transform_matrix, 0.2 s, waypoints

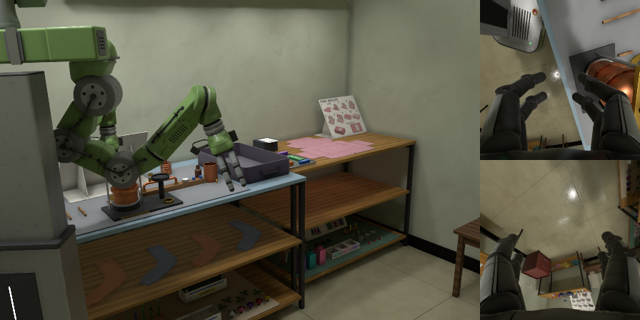R 105 -569 1068, 3 -34 -94, 100 8 0, 126, tips 18 -74 147, 18 74 147, -18 74 147, -18 -74 147. L 432 -98 1000, 1 1 -100, 96 28 1, 49, tips 18 35 147, 18 -30 147, -18 -30 147, -18 29 147. Base. Camera -1118 -595 1454, 96 1 -26, 0 -100 -4
right matrix: -0.077 0.997 0.029 0.105 0.938 0.082 -0.337 -0.569 -0.338 0.001 -0.941 1.068; gripper: 0.126; thumb: 0.018 -0.074 0.147; index: 0.018 0.074 0.147; middle: -0.018 0.074 0.147; ring: -0.018 -0.074 0.147
left matrix: -0.277 0.961 0.005 0.432 0.961 0.277 0.006 -0.098 0.005 0.007 -1.000 1.000; gripper: 0.049; thumb: 0.018 0.035 0.147; index: 0.018 -0.030 0.147; middle: -0.018 -0.030 0.147; ring: -0.018 0.029 0.147
base: 0.000 0.000 0.000

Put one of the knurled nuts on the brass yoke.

right matrix: -0.088 0.996 0.029 0.105 0.935 0.093 -0.343 -0.569 -0.344 -0.003 -0.939 1.068
left matrix: -0.026 1.000 -0.005 0.402 1.000 0.026 0.000 -0.008 0.001 -0.005 -1.000 0.930; gripper: 0.037; thumb: 0.018 0.028 0.146; index: 0.018 -0.026 0.146; middle: -0.018 -0.026 0.146; ring: -0.018 0.026 0.146
base: 0.000 -0.001 0.000
